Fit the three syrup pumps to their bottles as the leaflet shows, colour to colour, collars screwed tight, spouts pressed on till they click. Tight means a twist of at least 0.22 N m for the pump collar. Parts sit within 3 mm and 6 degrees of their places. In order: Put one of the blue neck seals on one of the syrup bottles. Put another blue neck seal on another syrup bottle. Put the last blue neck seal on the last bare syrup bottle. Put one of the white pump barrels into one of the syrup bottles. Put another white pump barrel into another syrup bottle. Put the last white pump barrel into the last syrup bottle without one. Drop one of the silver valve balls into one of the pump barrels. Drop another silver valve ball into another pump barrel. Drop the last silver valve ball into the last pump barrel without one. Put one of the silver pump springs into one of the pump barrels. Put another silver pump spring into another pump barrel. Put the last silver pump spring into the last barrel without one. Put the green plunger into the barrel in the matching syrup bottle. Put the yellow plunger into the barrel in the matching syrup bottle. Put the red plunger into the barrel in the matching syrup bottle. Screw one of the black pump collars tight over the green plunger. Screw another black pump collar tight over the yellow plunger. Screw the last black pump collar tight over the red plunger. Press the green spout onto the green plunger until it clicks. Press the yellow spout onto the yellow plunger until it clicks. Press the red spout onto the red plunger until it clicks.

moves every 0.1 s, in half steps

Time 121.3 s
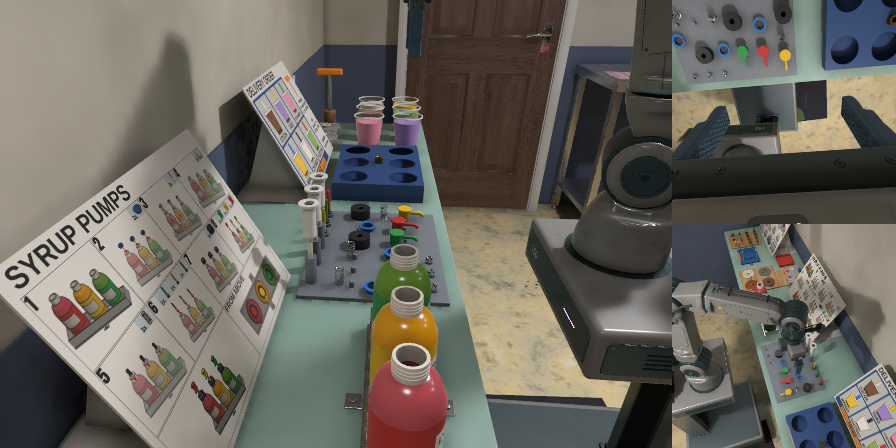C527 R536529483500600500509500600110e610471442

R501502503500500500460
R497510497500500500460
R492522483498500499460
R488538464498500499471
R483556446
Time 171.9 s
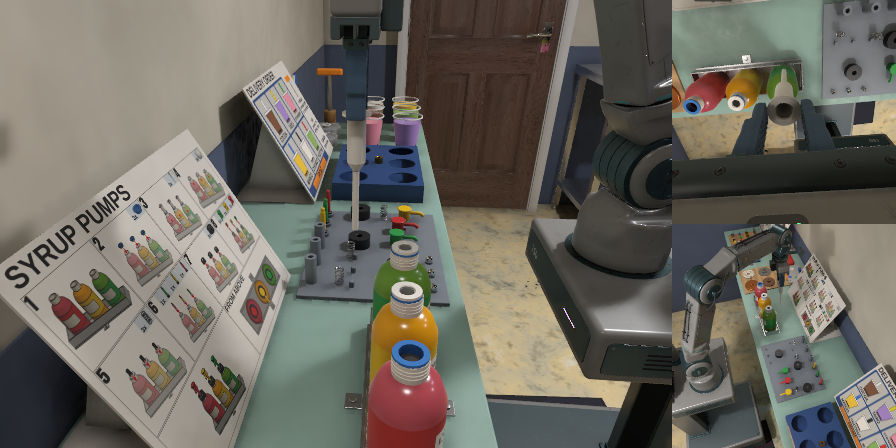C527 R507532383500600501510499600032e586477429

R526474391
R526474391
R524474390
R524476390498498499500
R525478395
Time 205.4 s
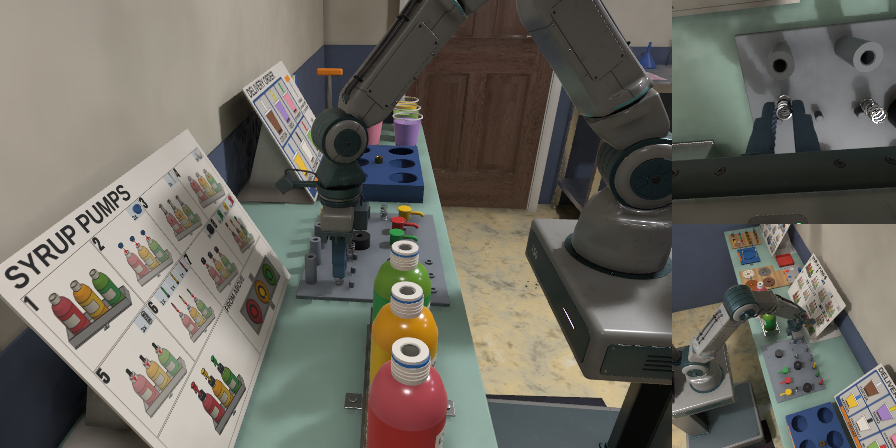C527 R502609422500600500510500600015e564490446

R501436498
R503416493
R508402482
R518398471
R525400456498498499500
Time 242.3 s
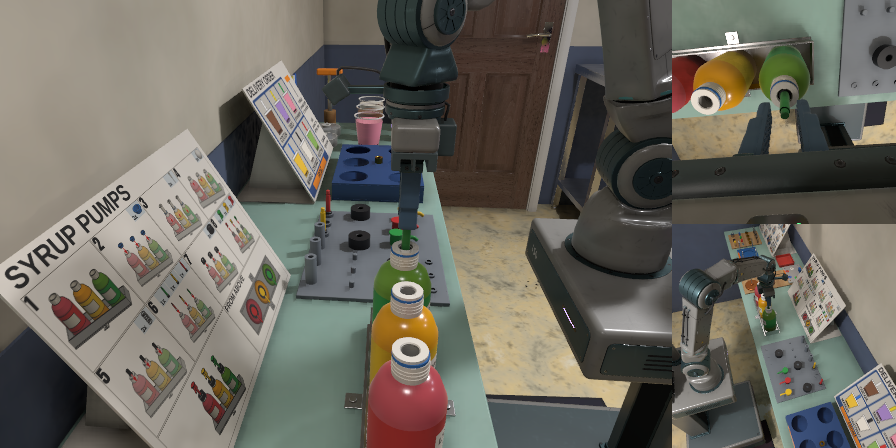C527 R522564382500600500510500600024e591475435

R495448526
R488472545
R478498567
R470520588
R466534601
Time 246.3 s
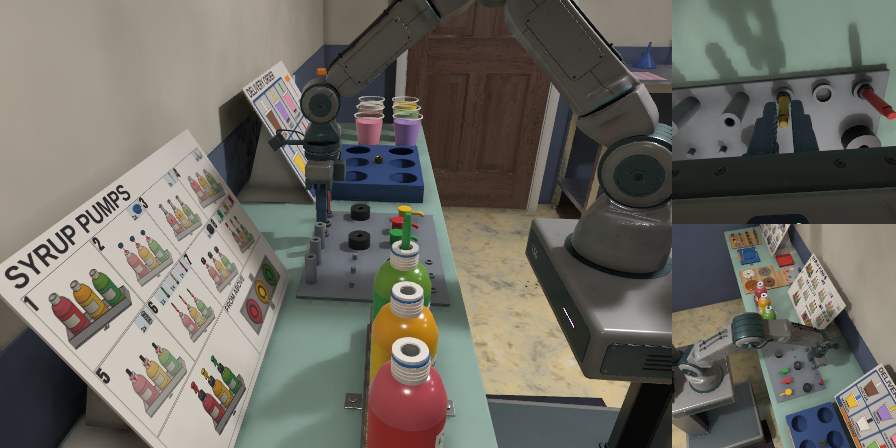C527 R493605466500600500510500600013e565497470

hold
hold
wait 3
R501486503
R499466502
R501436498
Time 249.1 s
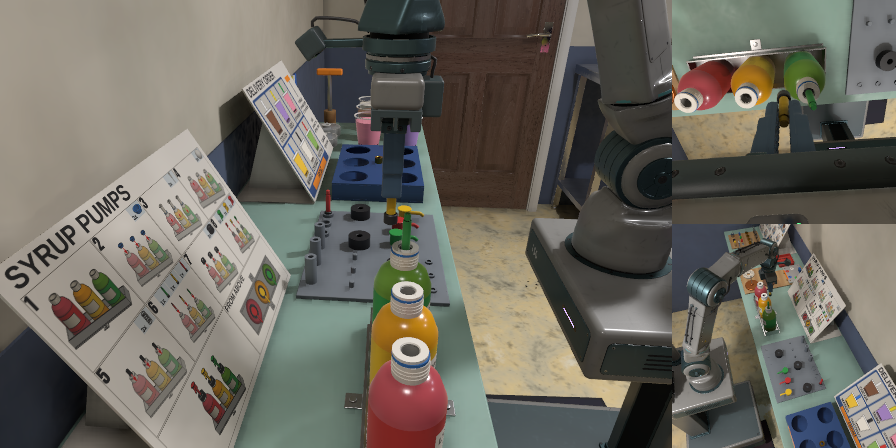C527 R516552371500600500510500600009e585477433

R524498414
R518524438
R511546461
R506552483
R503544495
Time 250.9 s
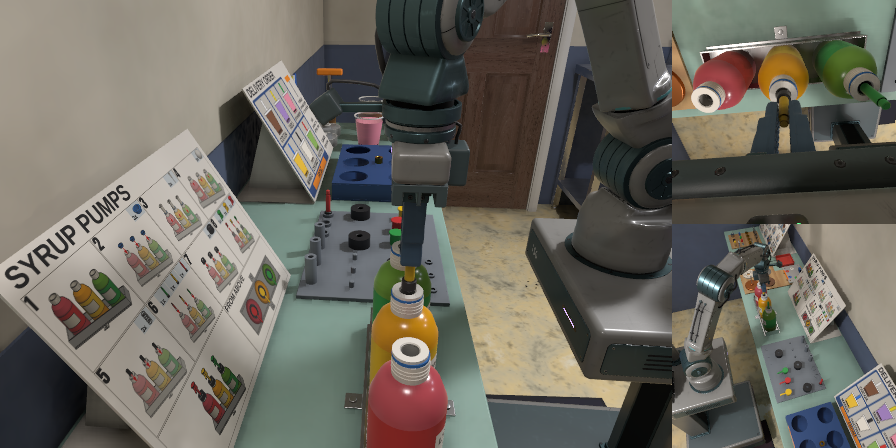C527 R520564359500600500510500600009e578481427

R499510502
R501512503
R503512503
R502512505
R500512504
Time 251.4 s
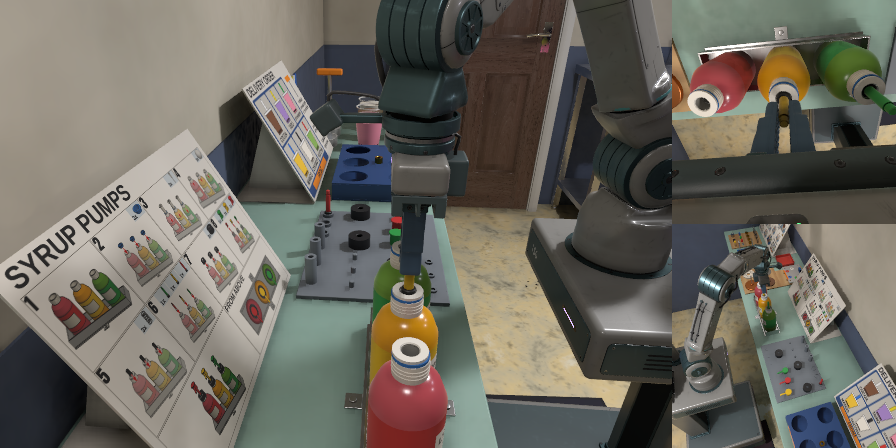C527 R520567359500600500510500600009e577481426

hold
hold
hold
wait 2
R500500504500500500515
hold
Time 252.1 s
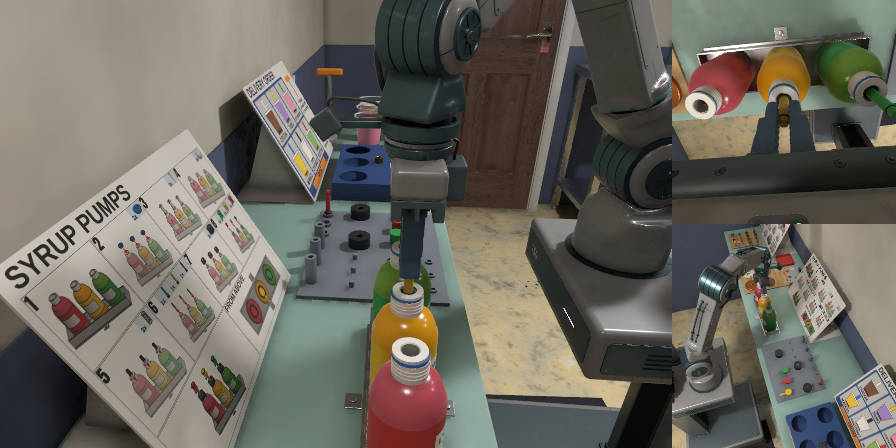C527 R520568359500600500510500600013e576481426

hold
hold
R501494503
R501478503
R501458507
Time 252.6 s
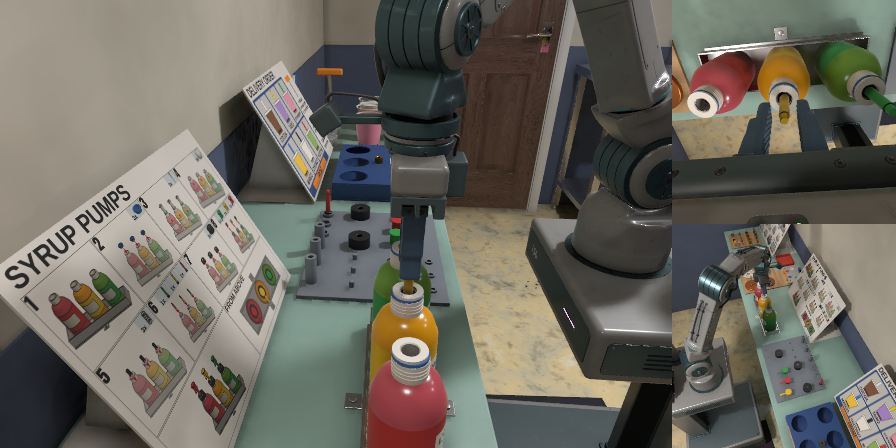C527 R520566358500600500510500600024e577481426

R499442513
R495444524
R493464543
R489490567e492504512
R485510590
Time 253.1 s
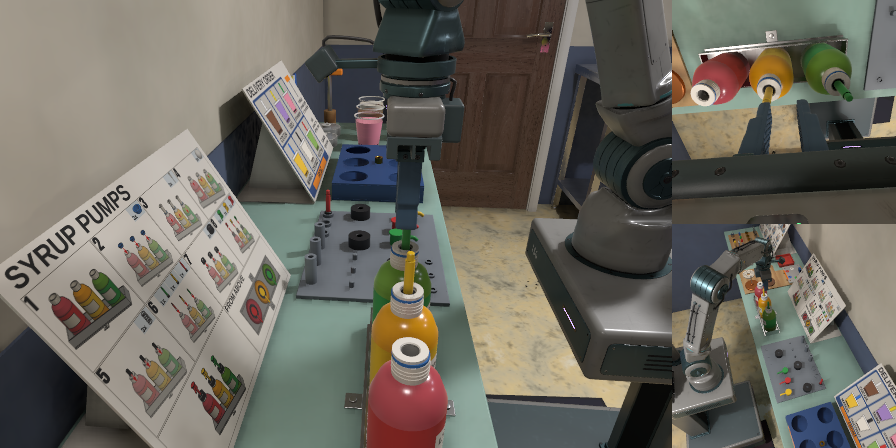C527 R518556366500600500510500600024e582478430

R481520603
R480524610
R479526612
R480526614
R481526612
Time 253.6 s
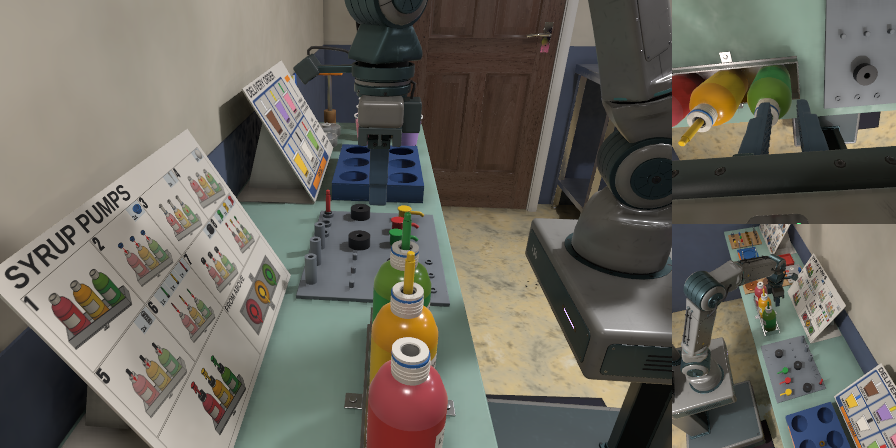C527 R514561390500600500510500600024e588476438

R481526612
R479526612
R478526613
R479526612
R481526612
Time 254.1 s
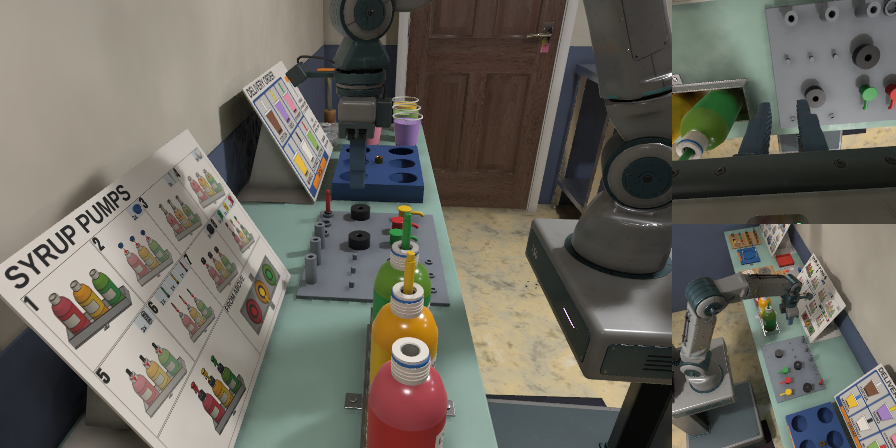C527 R508567420500600500510500600024e588477445

R481526612e479512532
R481526612
R479528612
R479528612
R479526612
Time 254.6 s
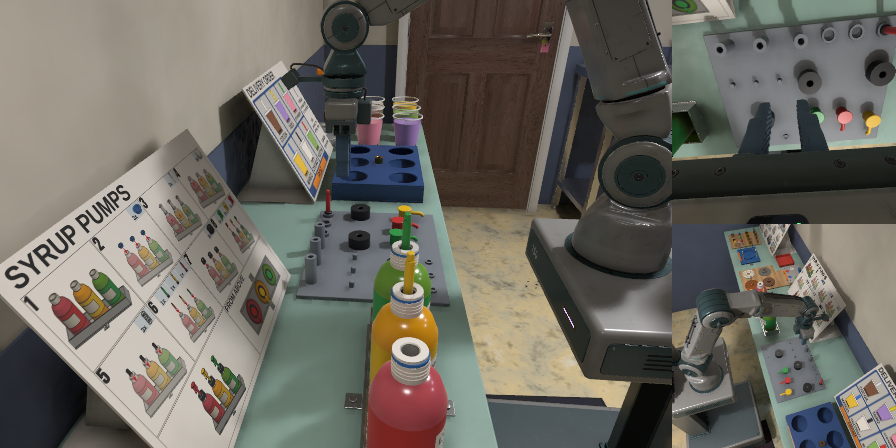C527 R503574448500600500510500600024e583480456

R479526612
R480526610
R479528612
R481532608
R482538600
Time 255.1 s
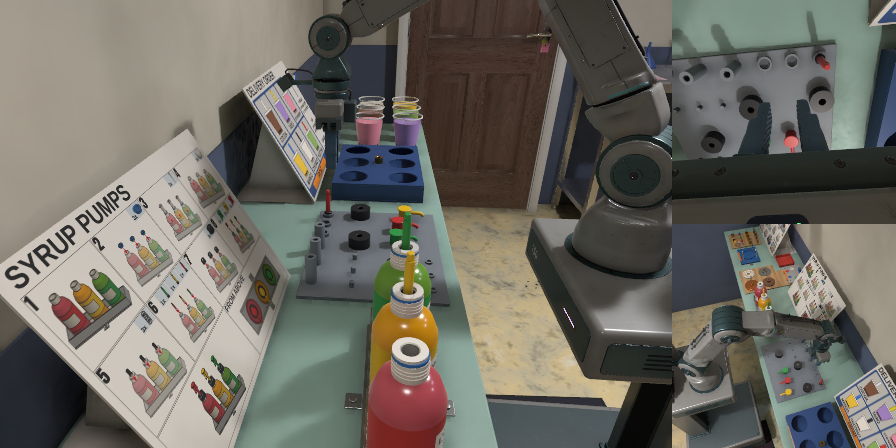C527 R498579473500600500510500600024e577487469

R485550581
R489564557e475526521
R494568532
R499556513
R500536504
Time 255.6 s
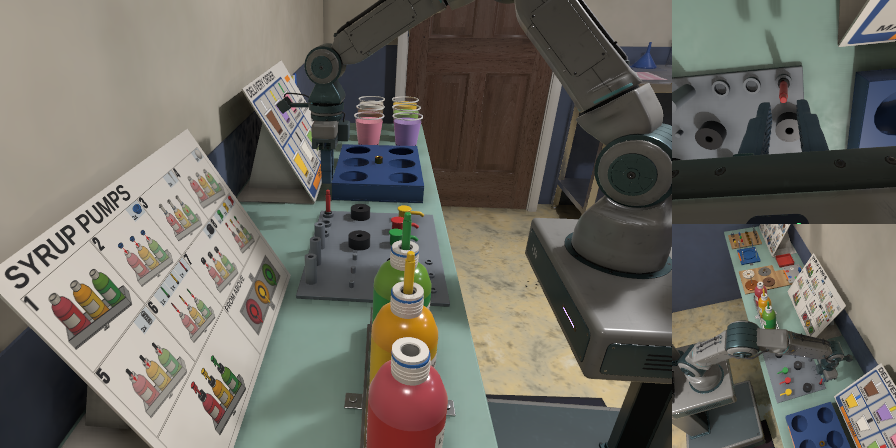C527 R496593489500600500510500600024e571496478

hold
hold
hold
R499502502
R499508502
R499516502
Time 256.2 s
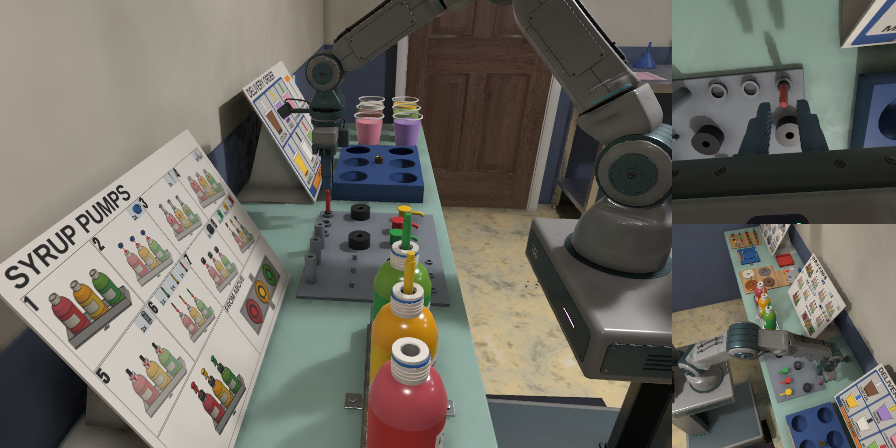C527 R496596488500600500510500600024e571496478

R499520502
R499522502
R499520502
R499520502
R499520502
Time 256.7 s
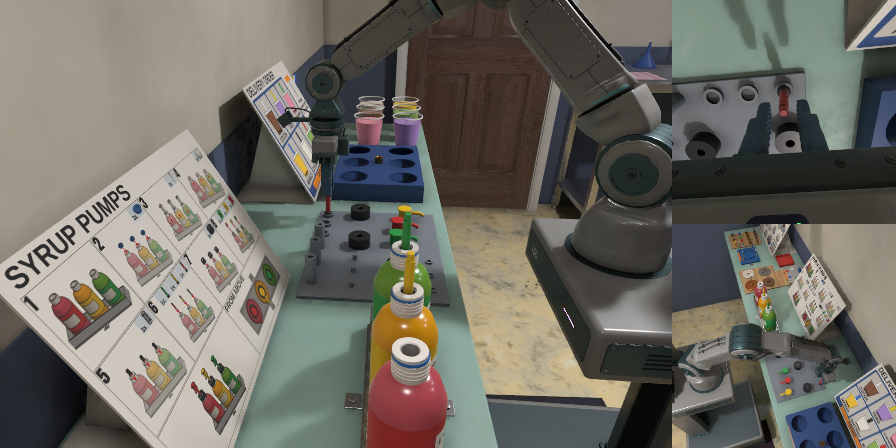C527 R495601488500600500510500600024e569498479

R499522502
R499520502500500500489
R501518503
R501514503
hold
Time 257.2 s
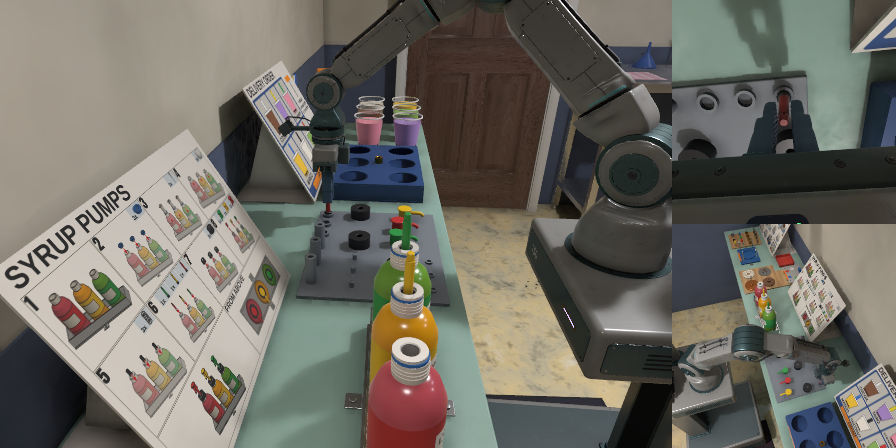C527 R496605488500600500510500600013e568500479

hold
R499502502500500500487
hold
hold
hold
R499484502
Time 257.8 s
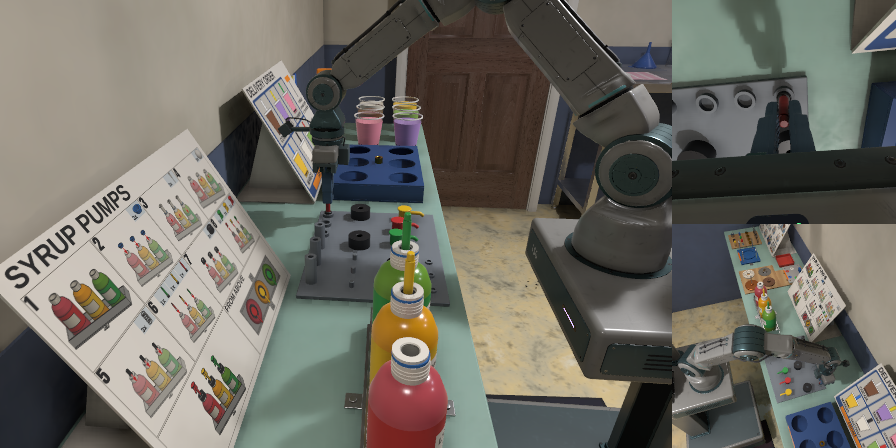C527 R496605488500600500510500600009e568500479

R499464502
R499436497
R502420490
R504406473
R507404457
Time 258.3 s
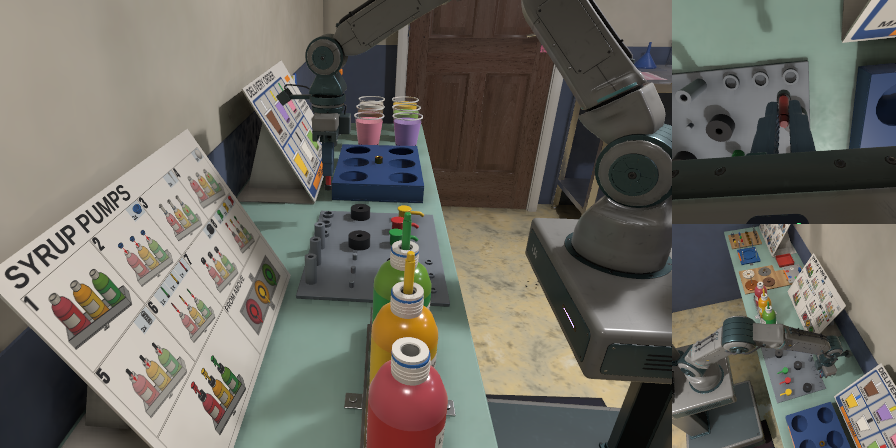C527 R496589486500600500510500600009e573493474

R509412434
R512428417e531456437
R514448403
R516462395
R516472389
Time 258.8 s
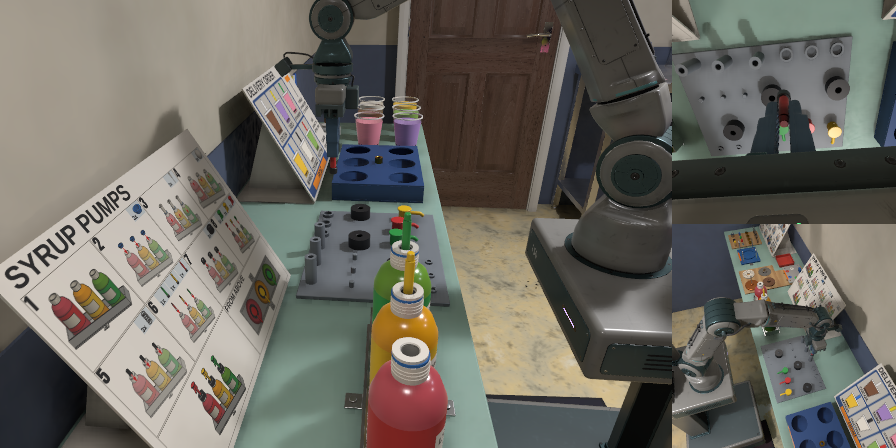C527 R499570461500600501510499600009e581483462

R516474389
R516476390
R516476390
R516476389
R518476389
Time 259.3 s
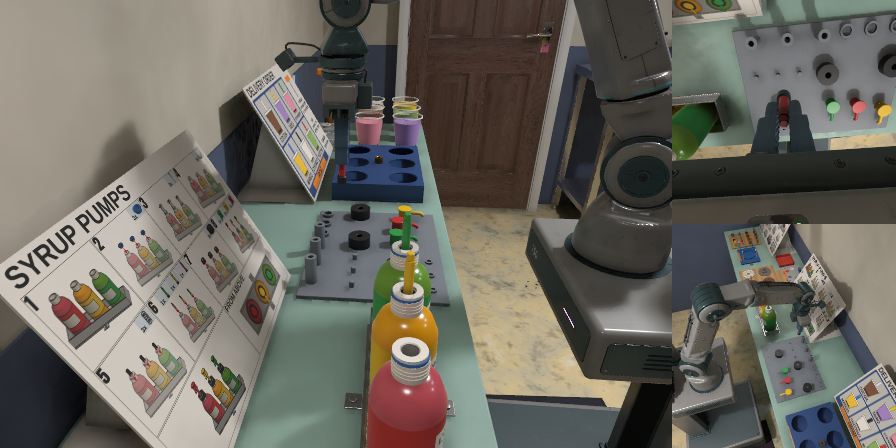C527 R503564432500600501510499600009e586478450

R518476389
R516476390
R516476390e485504466
R517478391498498499500
R517476391
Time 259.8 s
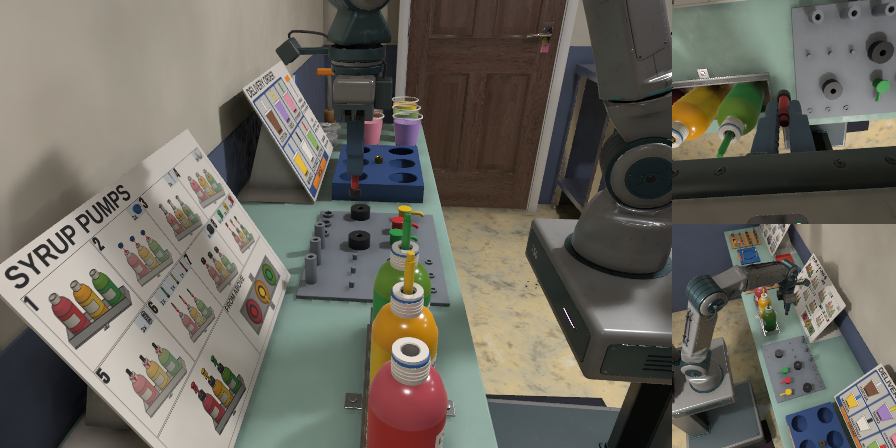C527 R507557403500600501509499600009e587477442

R518476389498500499500
R518476389
R517478391
R517476393
R517476391
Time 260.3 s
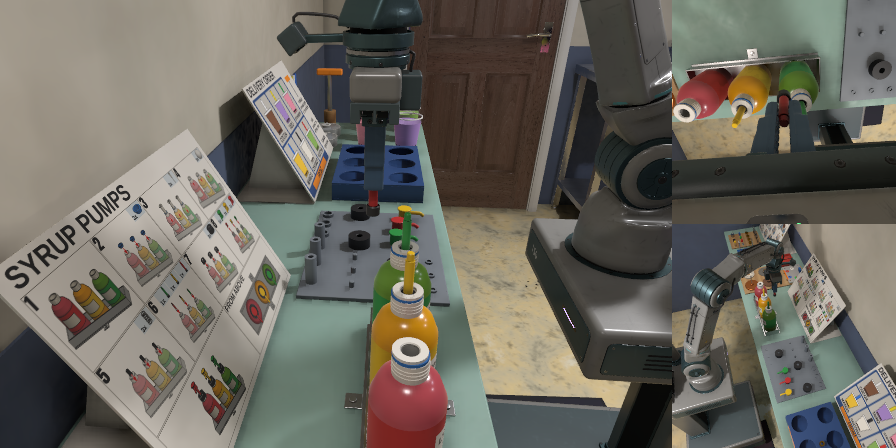C527 R512551374500600500510500600009e582478433

R517476391
R517478391
R517480391e437546422
R518486394
R515506406
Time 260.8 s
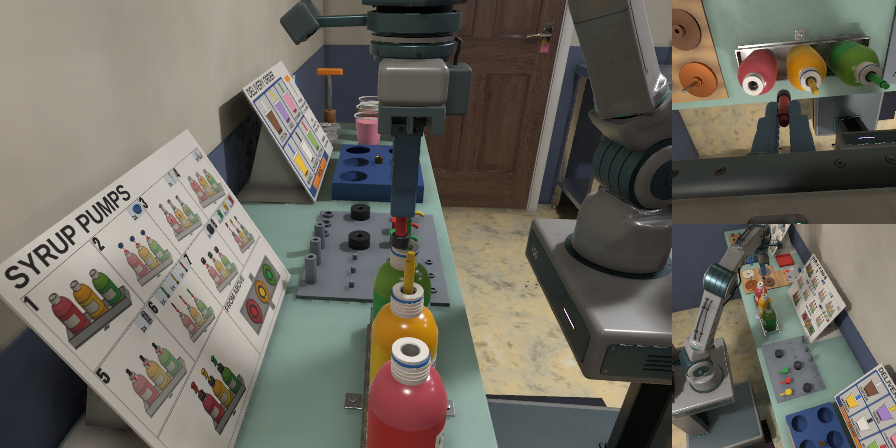C527 R516545346500600500510500600009e573484421

R514530423
R509556447
R505570469
R503566488
R501550498
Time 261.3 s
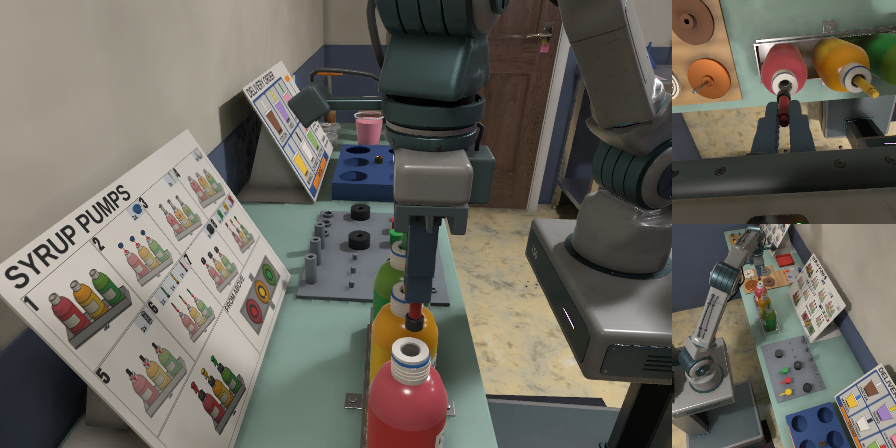C527 R517558335500600500509500600009e568490412

R500526504
hold
R500500504
hold
R500502504
R499506506
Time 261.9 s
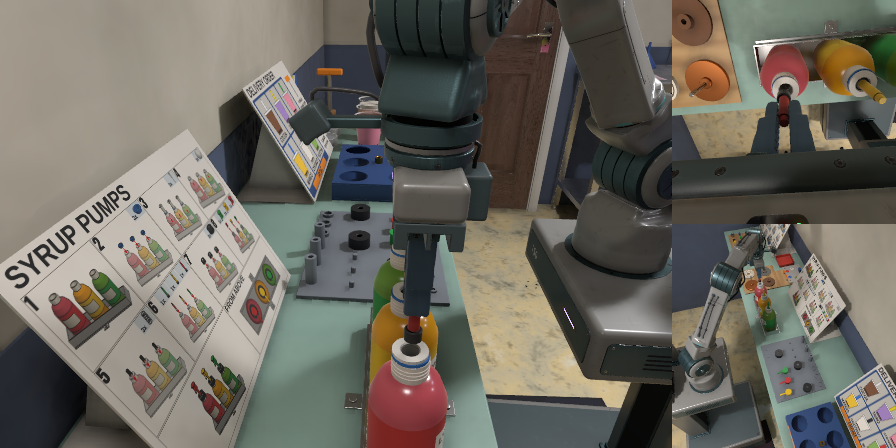C527 R517561335500600500509500600009e567490412

R499510506
R499512506
R500512504
R502510505
R500510504
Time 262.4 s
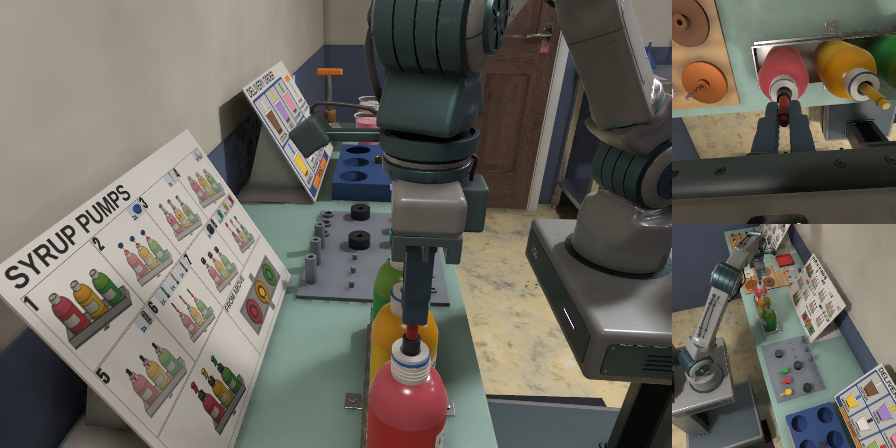C527 R517564335500600500509500600009e567490412

R500510504
R500512504
R501512503
R501514503
R501512503
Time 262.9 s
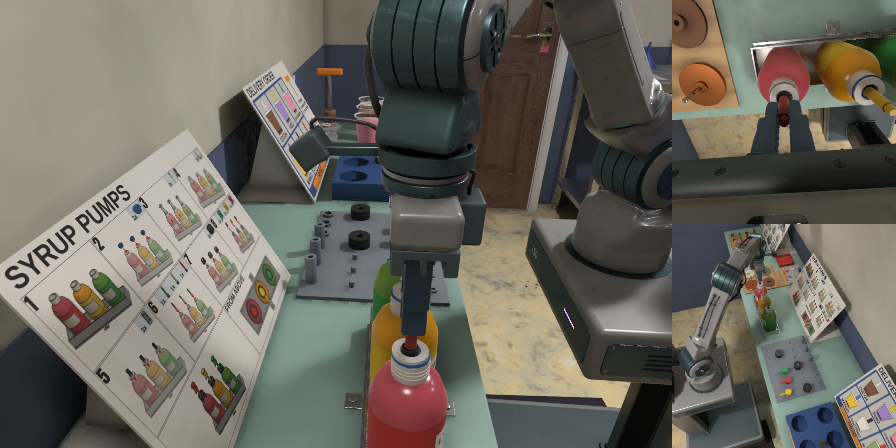C527 R517566335500600500510500600009e566491412

R502510505
R500506504
R500504504
hold
hold
hold
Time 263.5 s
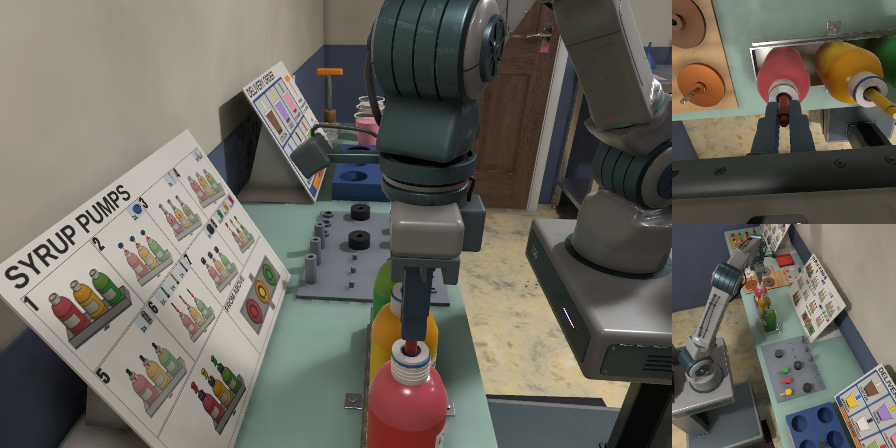C527 R517568335500600500509500600009e566491412

hold
R500500504500500500515
hold
hold
hold
R501492503
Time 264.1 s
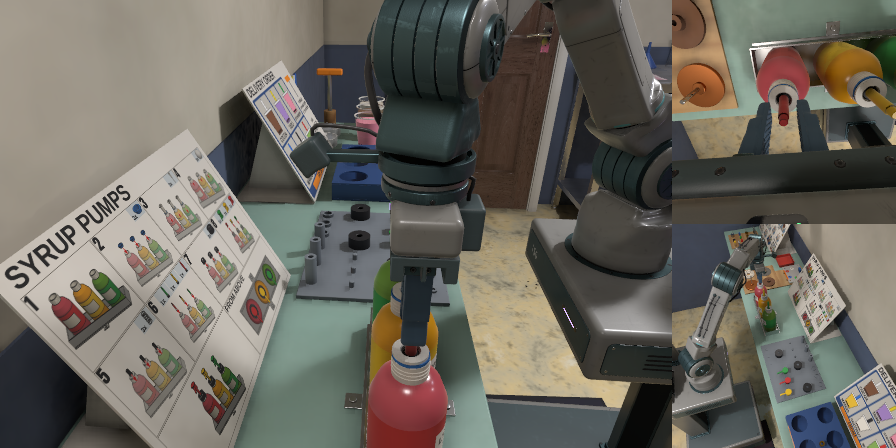C527 R517568335500600500510500600024e566491412

R501476503
R502452505498494499500
R502428510500486500500e490514478
R501418522500478500531
R503426541500470500500
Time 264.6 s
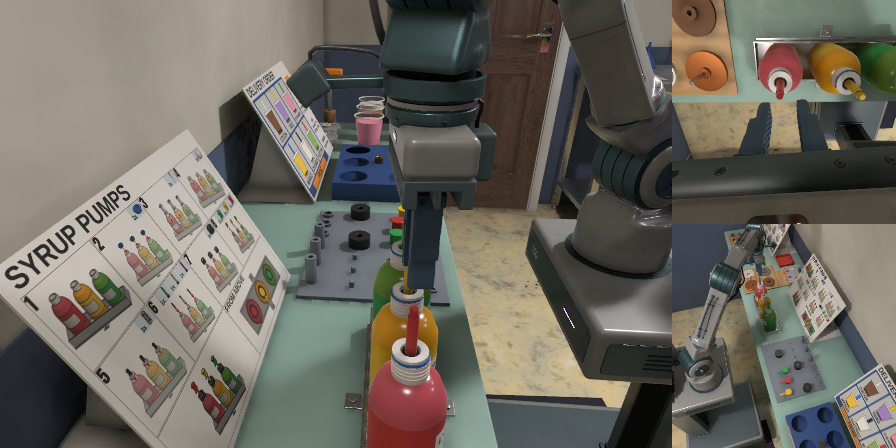C527 R517553337500600500498500600024e568489414

R505448564498466499500
R508474587498462499500
R508500605500458500500
R511520613500456500500
R513528614500456500500
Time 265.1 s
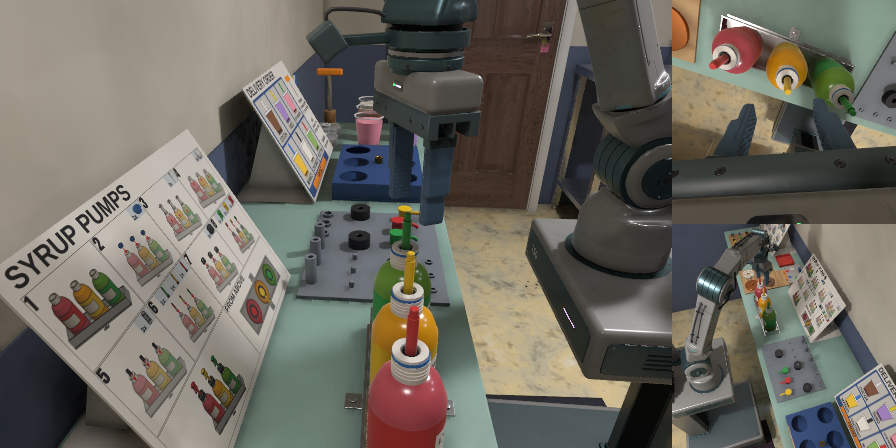C527 R520550360500600500464500593055e578480429

R512532616500456500500
R511532615500454500500
R512532616500454500500e522492532
R512534616500454500500e522492528
R512534616500454500500
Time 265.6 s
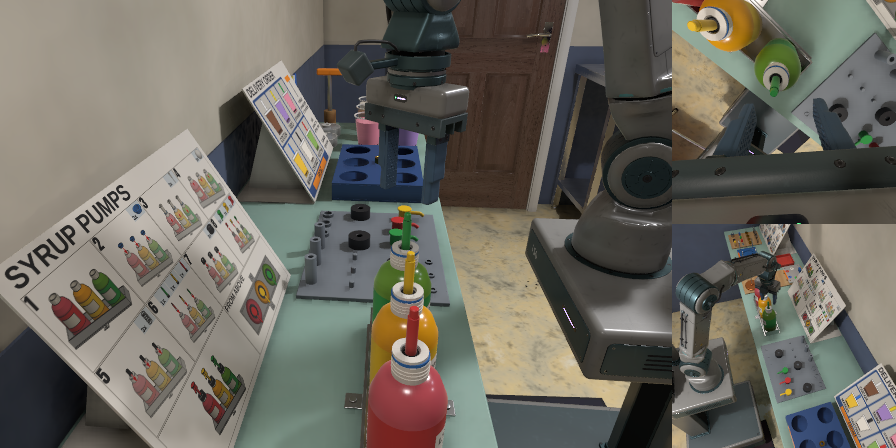C527 R523558388500600500430500572055e593474440

R513534614500454500500
R513536614501454498500
R512544611500454500500
R513554605500454500500
R513568596502456501500
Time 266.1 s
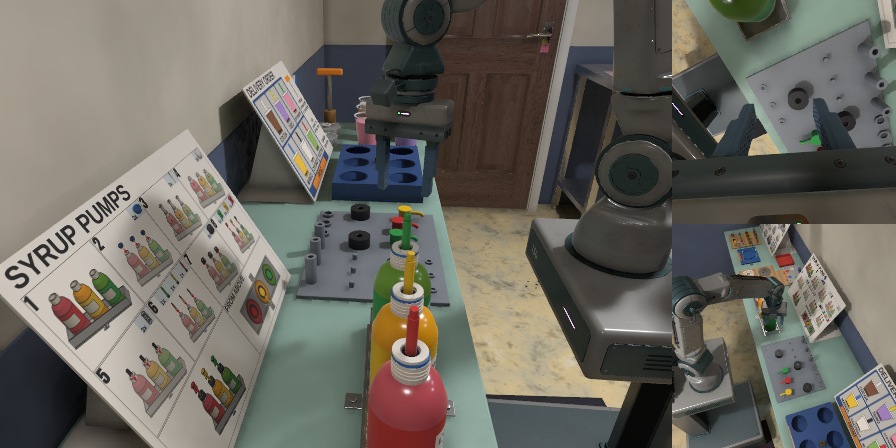C527 R526570415500600499408500539055e601472443

R509580586502456501500
R507592570500454500500
R507602556500454500500
R506604540500458500500e427534552
R504600524502460501500e423538542
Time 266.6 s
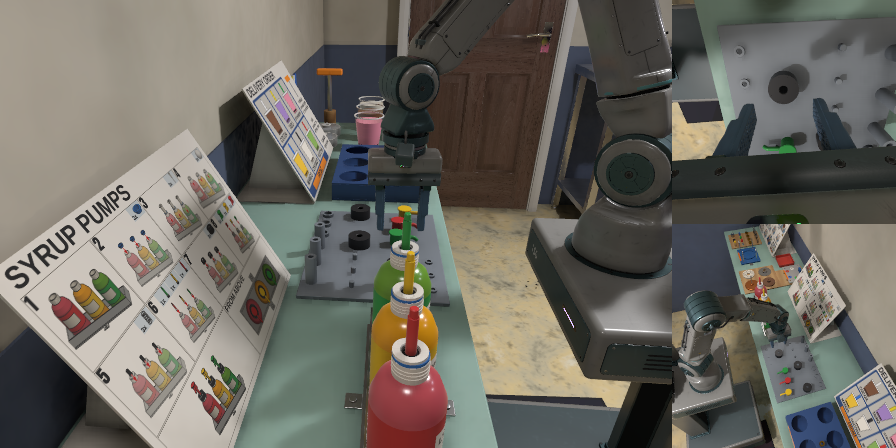C527 R527594429501600499400501501055e591477457

R503584512502468501500
R502562505500478500500
R501536503500490500500
R500516504
hold
